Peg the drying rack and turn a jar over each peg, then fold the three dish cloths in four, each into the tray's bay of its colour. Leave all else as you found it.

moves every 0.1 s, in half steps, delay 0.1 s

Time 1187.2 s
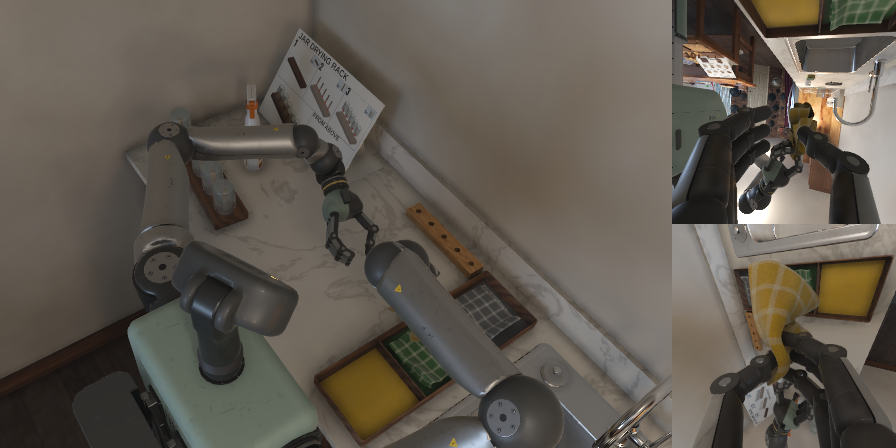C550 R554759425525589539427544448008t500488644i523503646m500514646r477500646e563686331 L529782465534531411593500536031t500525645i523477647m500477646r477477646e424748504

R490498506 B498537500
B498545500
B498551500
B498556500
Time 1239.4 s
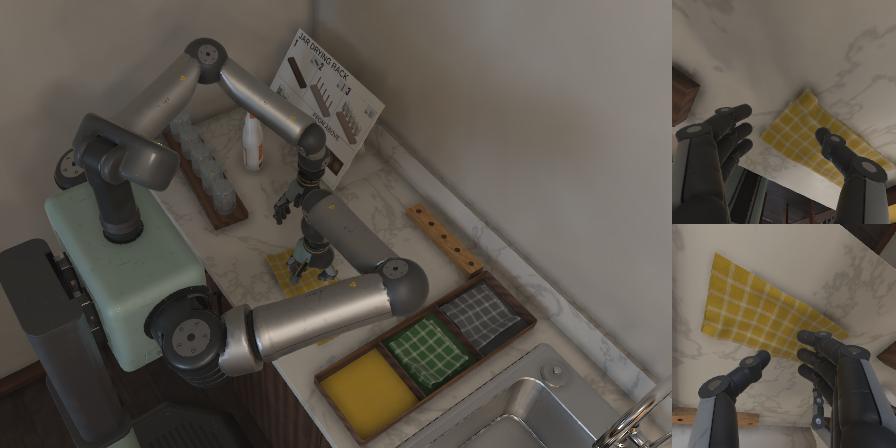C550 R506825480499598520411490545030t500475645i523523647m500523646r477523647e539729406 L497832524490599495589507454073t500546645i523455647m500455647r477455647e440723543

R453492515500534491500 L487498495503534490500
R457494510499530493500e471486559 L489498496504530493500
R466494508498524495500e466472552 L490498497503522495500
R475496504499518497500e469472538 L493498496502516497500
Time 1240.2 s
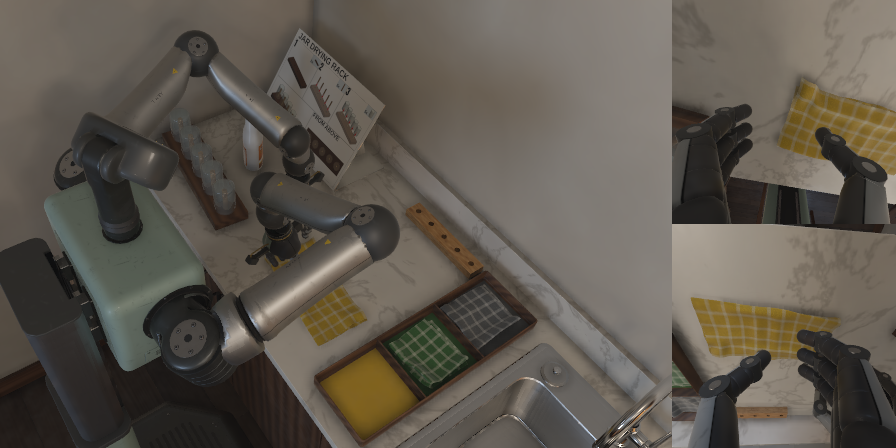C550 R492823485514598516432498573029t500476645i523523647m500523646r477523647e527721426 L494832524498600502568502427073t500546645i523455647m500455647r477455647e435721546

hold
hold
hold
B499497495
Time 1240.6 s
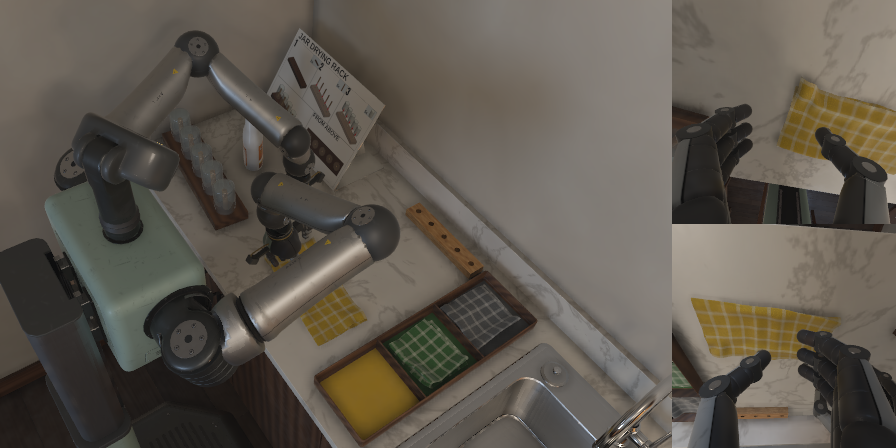C550 R492823485514598516432498573029t500476645i523523647m500523646r477523647e527721426 L494832524498600502568502427073t500546645i523455647m500455647r477455647e435721546

B498489481
L500498496 B496478464
R505498487 B494471453
B493469450
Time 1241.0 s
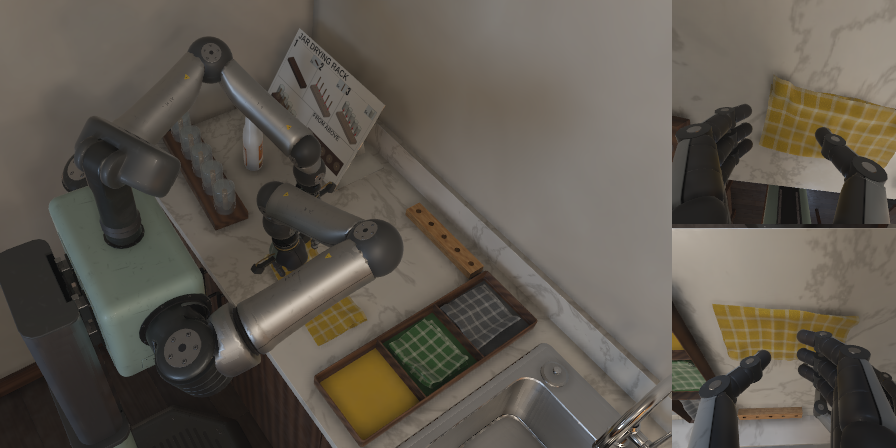C550 R501823470515598514439498579029t500476645i523523647m500523646r477523647e531721406 L507832508499600501561502420073t500546645i523455647m500455647r477455647e451721535

B495475459
B497486476
hold
hold
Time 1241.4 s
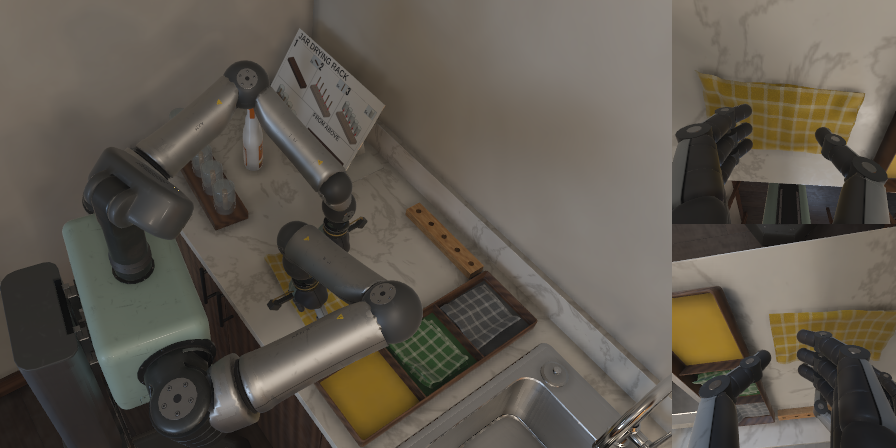C550 R509823452516598514446497584029t500476645i523523647m500523646r477523647e532721390 L518831490498600503553504416073t500546645i523455647m500455647r477455647e463721524

hold
hold
hold
hold
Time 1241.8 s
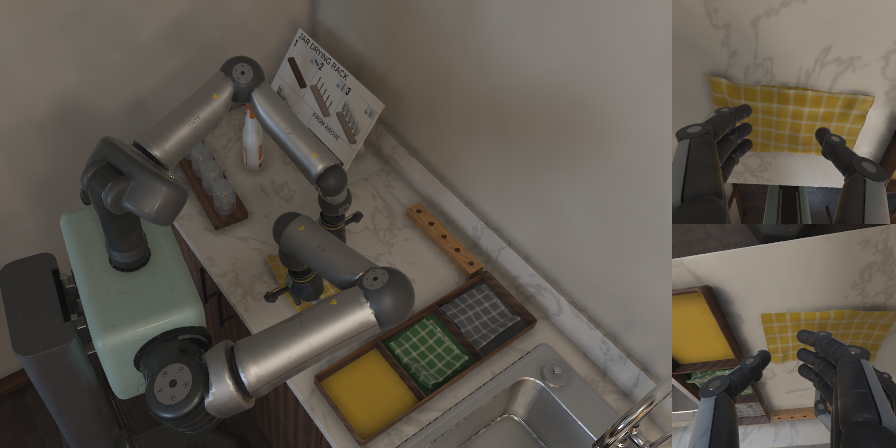C550 R507823456516598513446498584029t500476645i523523647m500523646r477523647e532721391 L516832494499600502554502416073t500546645i523455647m500455647r477455647e462721525

hold
hold
hold
hold
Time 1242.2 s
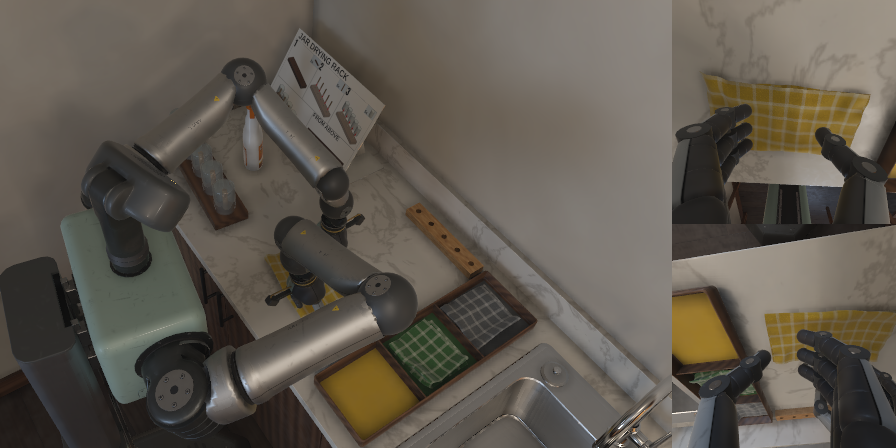C550 R508823455516598513446498584029t500476645i523523647m500523646r477523647e532721390 L516832493499600502554502416073t500546645i523455647m500455647r477455647e463721524

L499506497
L498514495
L500522496
L499530497e510534506
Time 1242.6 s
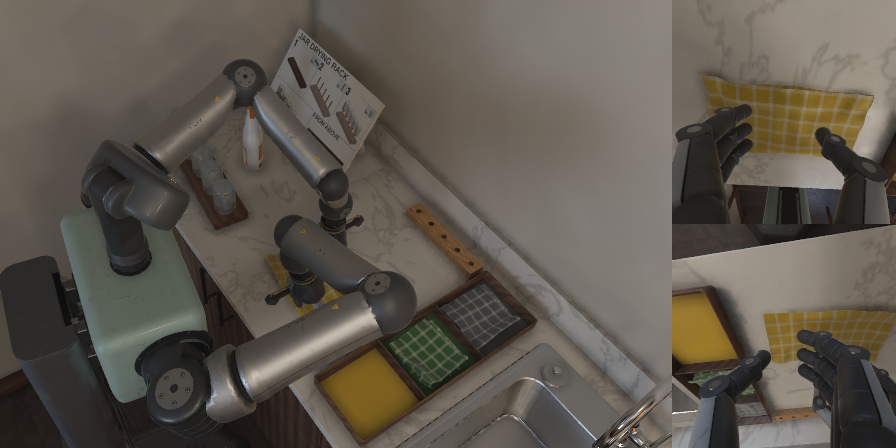C550 R508823455516598513446498584029t500476645i523523647m500523646r477523647e532721391 L516834493499600502554502416073t500546645i523455647m500455647r477455647e463722525

L498534499e507542513
L498532499e508536507
L498532499
L499532497
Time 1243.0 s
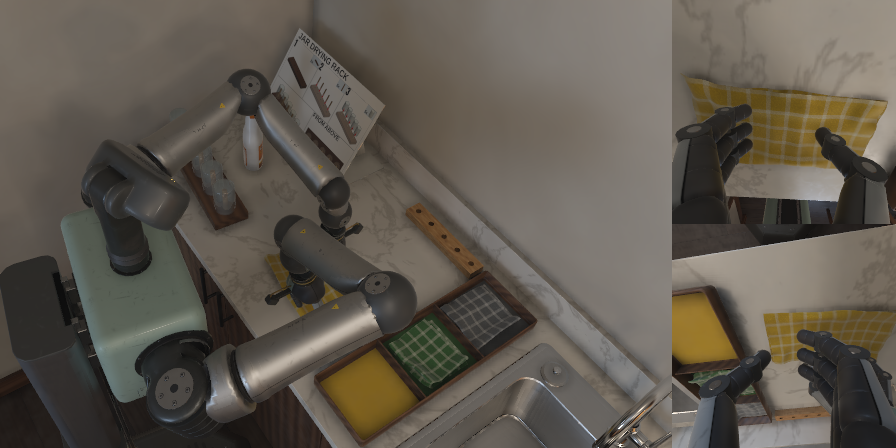C550 R508823455516598513446498584029t500476645i523523647m500523646r477523647e532721391 L516842493498600502554502416073t500546645i523455647m500455647r477455647e465729526

L497530496
L499526497
L499522497
L498520499
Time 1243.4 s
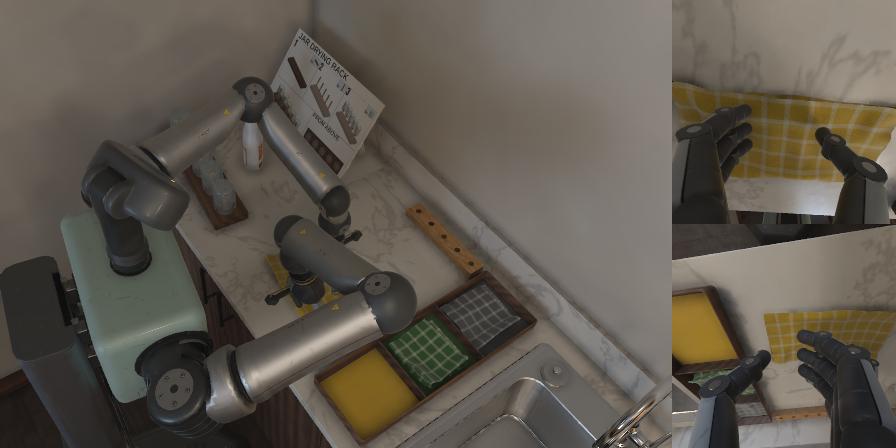C550 R508823455516598513446498584029t500476645i523523647m500523646r477523647e532721391 L517848493498600502554503416073t500546645i523455647m500455647r477455647e466734526

L498516499
L498512499
L499508497
L497506498t500501500
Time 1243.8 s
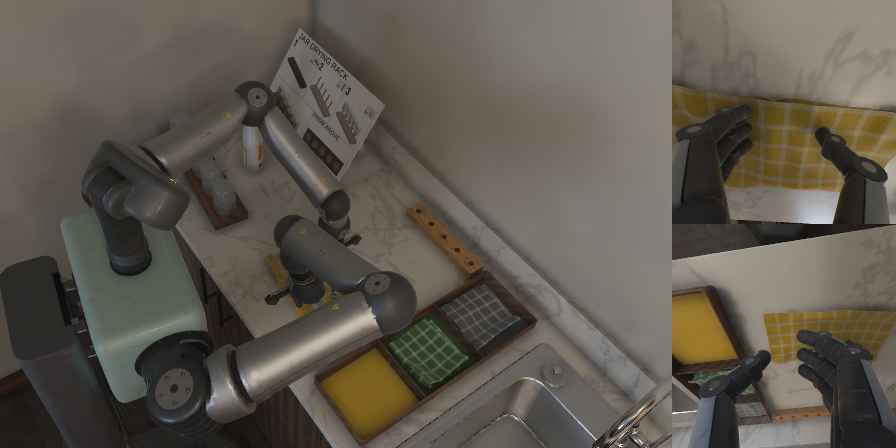C550 R508823455516598513446498584029t500476645i523523647m500523646r477523647e532721391 L517851493499600502554502416073t500546645i523455647m500455647r477455647e467736526

L498508499500500500500
hold
Lt500502500
hold
Lt500499501i500502500m500502500r500501500
Lt500495500i500505500m500505500r500505500
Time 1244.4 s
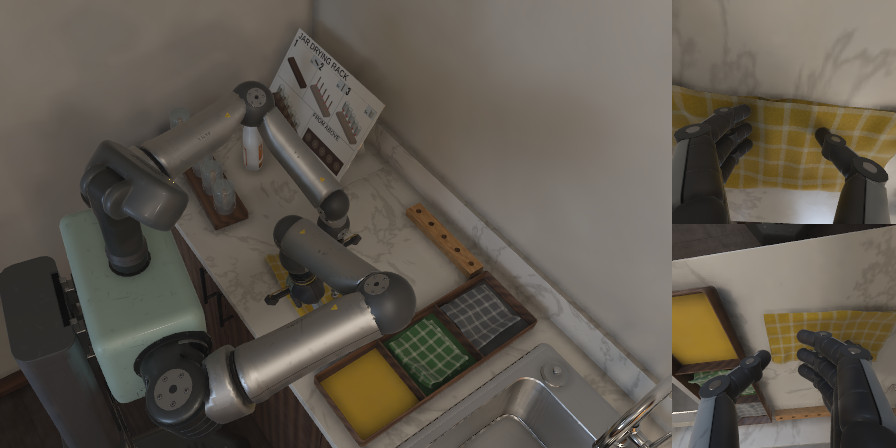C550 R508823455516598513446498584029t500476645i523523647m500523646r477523647e532721391 L517852493499600502554502416073t500546645i523455647m500455647r477455647e467736526

hold
Lt500495500i500505500m500505500
Lt500495500i500505500m500505500r500505500
L496506500i500505501m500505500r500505500
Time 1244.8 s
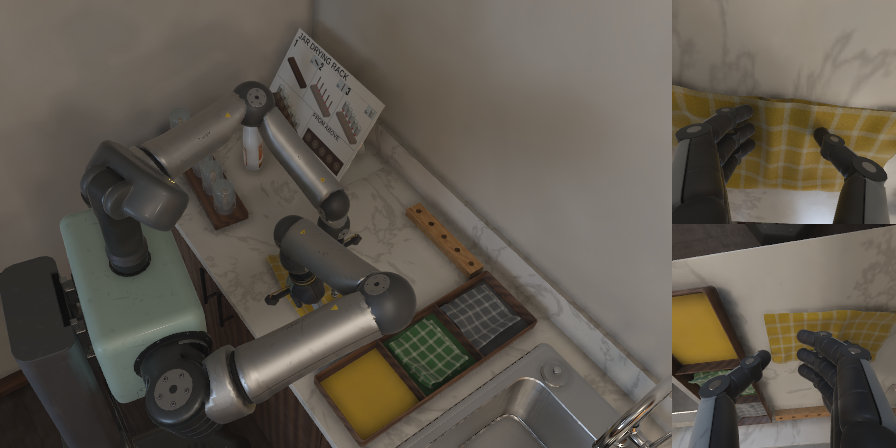C550 R508823455516598513446498584029t500476645i523523647m500523646r477523647e532721391 L517852492499600502554502416067t500544644i523457646m500459647r477458647e467736526

Lt500495501i500505501m500505500r500505500
Lt500495500i500505500m500505500r500505500
Lt500495500i500505500m500505500r500505500
Lt500495500i500505500m500505500r500505500
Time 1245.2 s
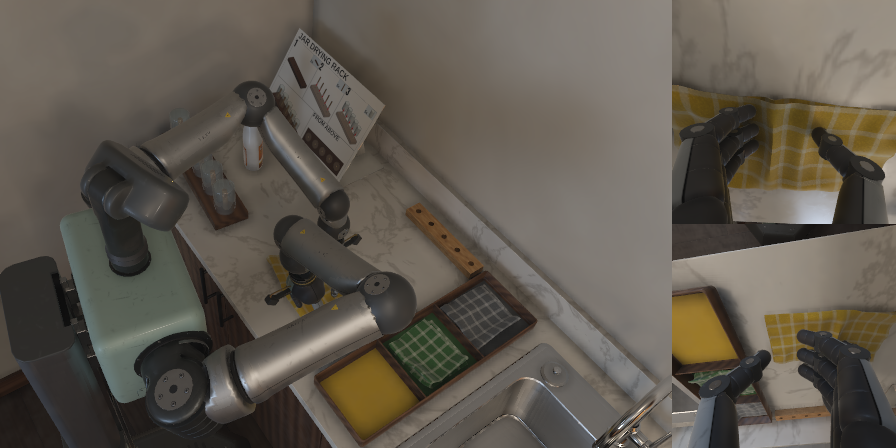C550 R508823455516598513446498584029t500476645i523523647m500523646r477523647e532721391 L517851493499600502554502416060t500541645i523461647m500464647r477463647e467736526

Lt500495500i500505500m500505500r500505500
Lt500495500i500505500m500505500r500505500
Lt500495500i500505500m500505500r500505500
Lt500495500i500505500m500505500r500505500
